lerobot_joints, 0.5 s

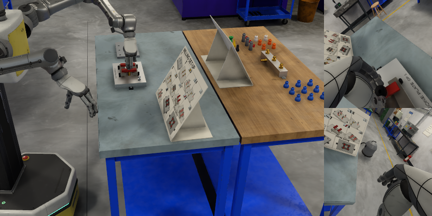R joints 20 106 -11 116 -101 67 -126, 502 -449 212, 0 1 -100, 94 -34 0, 104, tips 9 -10 133, 25 112 135, 6 113 135, -11 113 131. L joints 88 63 -89 106 107 -51 -22, 628 181 96, -4 19 -98, -22 96 19, 20, tips 16 -32 134, 26 -68 135, 7 -68 135, -11 -47 60. Torso joints 694. Base. Camera 843 -1717 1035, -1 84 -54, 100 2 0
{"right_j1.pos": 20.3, "right_j2.pos": 105.8, "right_j3.pos": -10.9, "right_j4.pos": 116.0, "right_j5.pos": -100.6, "right_j6.pos": 67.0, "right_j7.pos": -126.3, "right_grip.pos": 100, "right_thumb_x.pos": 8.8, "right_thumb_y.pos": -9.9, "right_thumb_z.pos": 133.1, "right_index_x.pos": 24.9, "right_index_y.pos": 112.3, "right_index_z.pos": 134.9, "right_middle_x.pos": 6.5, "right_middle_y.pos": 112.7, "right_middle_z.pos": 135.3, "right_ring_x.pos": -11.4, "right_ring_y.pos": 113.1, "right_ring_z.pos": 131.3, "left_j1.pos": 88.2, "left_j2.pos": 63.0, "left_j3.pos": -88.9, "left_j4.pos": 106.5, "left_j5.pos": 106.8, "left_j6.pos": -50.6, "left_j7.pos": -22.4, "left_grip.pos": 20, "left_thumb_x.pos": 15.5, "left_thumb_y.pos": -31.8, "left_thumb_z.pos": 133.7, "left_index_x.pos": 25.8, "left_index_y.pos": -68.3, "left_index_z.pos": 134.7, "left_middle_x.pos": 6.8, "left_middle_y.pos": -68.2, "left_middle_z.pos": 134.7, "left_ring_x.pos": -10.8, "left_ring_y.pos": -46.9, "left_ring_z.pos": 60.4, "t1.pos": 694.1, "forward.pos": 0.0, "left.pos": 0.0, "turn_left.pos": 0.0}

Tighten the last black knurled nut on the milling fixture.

{"right_j1.pos": 20.3, "right_j2.pos": 105.9, "right_j3.pos": -10.8, "right_j4.pos": 116.0, "right_j5.pos": -100.5, "right_j6.pos": 67.0, "right_j7.pos": -126.2, "right_grip.pos": 100, "right_thumb_x.pos": 8.8, "right_thumb_y.pos": -9.9, "right_thumb_z.pos": 133.1, "right_index_x.pos": 24.9, "right_index_y.pos": 112.2, "right_index_z.pos": 134.9, "right_middle_x.pos": 6.5, "right_middle_y.pos": 112.7, "right_middle_z.pos": 135.4, "right_ring_x.pos": -11.4, "right_ring_y.pos": 113.0, "right_ring_z.pos": 131.4, "left_j1.pos": 84.8, "left_j2.pos": 52.1, "left_j3.pos": -78.6, "left_j4.pos": 90.1, "left_j5.pos": 121.8, "left_j6.pos": -83.2, "left_j7.pos": -89.5, "left_grip.pos": 5, "left_thumb_x.pos": 17.0, "left_thumb_y.pos": -58.7, "left_thumb_z.pos": 123.7, "left_index_x.pos": 23.8, "left_index_y.pos": -54.3, "left_index_z.pos": 130.8, "left_middle_x.pos": 5.9, "left_middle_y.pos": -56.3, "left_middle_z.pos": 129.7, "left_ring_x.pos": -10.8, "left_ring_y.pos": -46.2, "left_ring_z.pos": 60.7, "t1.pos": 694.1, "forward.pos": 0.0, "left.pos": 0.1, "turn_left.pos": 0.0}
